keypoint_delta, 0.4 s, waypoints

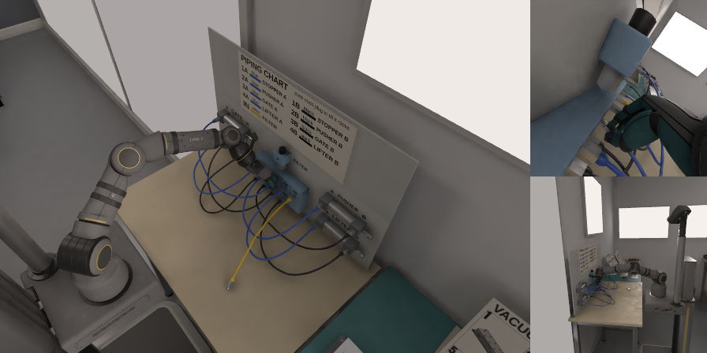R 24 937 779, 31 95 6, 64 -16 -75, 8, tips 15 27 104, 18 49 106, 4 47 104. Base. Camera 1058, 0 75 66, 100 -1 0

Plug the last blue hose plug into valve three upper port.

R503499502505499494494502507t499516495i499490497m500495498 B500500500
